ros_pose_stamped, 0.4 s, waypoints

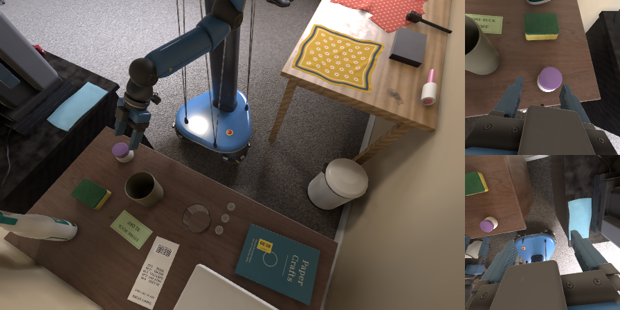R 682 -216 1145, 0 0 -100, 0 -100 0, 94. L 631 55 957, 62 -17 -77, -26 -96 0, 65. Camera 790 501 1566, -39 -18 -90, -46 89 2
right_pose: {position: {x: 0.6820, y: -0.2157, z: 1.1451}, orientation: {x: 1.000, y: 0.000, z: 0.000, w: 0.000}}
right_gripper: {position: 0.0940}
left_pose: {position: {x: 0.6312, y: 0.0550, z: 0.9568}, orientation: {x: 0.932, y: -0.125, z: 0.339, w: 0.044}}
left_gripper: {position: 0.0650}

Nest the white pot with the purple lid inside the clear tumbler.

right_pose: {position: {x: 0.6827, y: -0.2157, z: 1.1445}, orientation: {x: 1.000, y: 0.000, z: 0.000, w: 0.000}}
left_pose: {position: {x: 0.6619, y: 0.0275, z: 0.9345}, orientation: {x: 0.932, y: -0.125, z: 0.338, w: 0.045}}
